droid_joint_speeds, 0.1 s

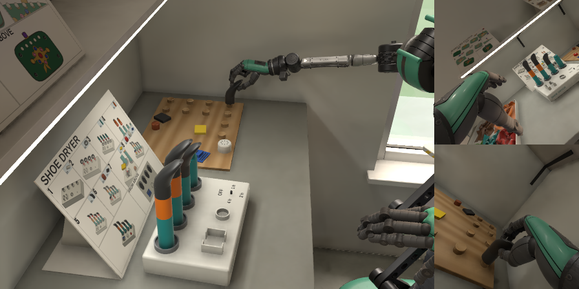R joints 137 131 -128 81 -68 10 132, 330 -776 100, 50 -32 -80, 68 -43 60, 16, tips 15 30 124, 24 61 125, 6 61 126, -9 40 59, -21 39 54. L joints 32 43 5 105 91 -65 -33, 553 245 312, 41 -46 -79, -52 59 -62, 96, tips 15 12 123, 21 -106 124, 4 -106 125, -13 -107 122, -28 -104 102. Torso joints 248. Base. Camera 988 580 806, -33 -77 -54, -92 39 1

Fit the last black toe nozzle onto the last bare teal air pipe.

[-1.37, -0.40, 0.50, 0.45, 0.14, -0.58, 0.83, 0.99, 0.000, 0.000, 0.000, 0.000, 0.000, 0.000, 0.000, 0.000, 0.000, -0.009, 0.009, -0.015, -0.003, 0.009, -0.013, 0.00, 0.00, 0.00, -0.01, 0.00, 0.00, 0.00, 0.00, 0.000, 0.000, 0.000, 0.000, 0.000, 0.000, 0.000, 0.000, 0.000, 0.000, 0.000, 0.000, 0.000, 0.000, 0.000, 0.000, 0.000, 0.000, 0.00]
